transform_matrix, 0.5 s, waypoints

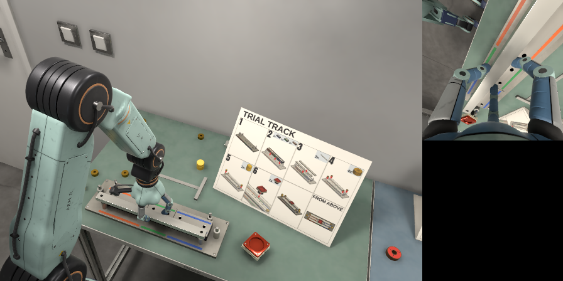R 316 -46 79, -8 0 -100, 100 -1 -8, 50, tips 0 -13 148, 36 24 147, -36 25 147. Base. Camera -196 -371 1011, 67 20 -71, 34 -94 6
matrix: 0.008 0.996 -0.084 0.316 1.000 -0.008 -0.005 -0.046 -0.006 -0.084 -0.996 0.079; gripper: 0.050; thumb: 0.000 -0.013 0.148; index: 0.036 0.024 0.147; middle: -0.036 0.025 0.147
base: 0.000 0.000 0.000

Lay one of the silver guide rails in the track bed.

matrix: 0.008 0.997 -0.083 0.316 1.000 -0.008 -0.005 -0.046 -0.006 -0.083 -0.997 0.073; gripper: 0.036; thumb: 0.000 -0.002 0.143; index: 0.035 0.018 0.147; middle: -0.035 0.018 0.147
